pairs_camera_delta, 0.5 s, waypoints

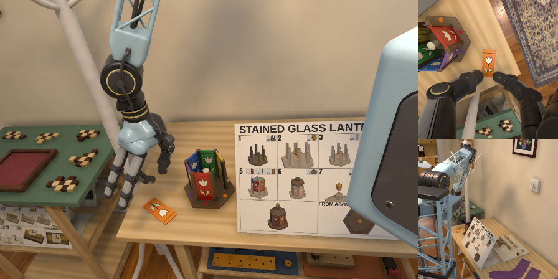R -141 87 740, 13 80 59, -64 52 -56, 16, tips 0 -21 176, 30 125 157, 0 18 178, -30 125 157. Camera 680, -13 -79 -60

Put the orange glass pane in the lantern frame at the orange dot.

position x=-6 y=+6 z=+2 rotation rx=+0.7 ry=+1.2 rz=+1.2 thumb thumb_x=+0 thumb_y=+0 thumb_z=+0 index index_x=+0 index_y=+0 index_z=+0 middle middle_x=+0 middle_y=+0 middle_z=+0 ring ring_x=+0 ring_y=-1 ring_z=+0
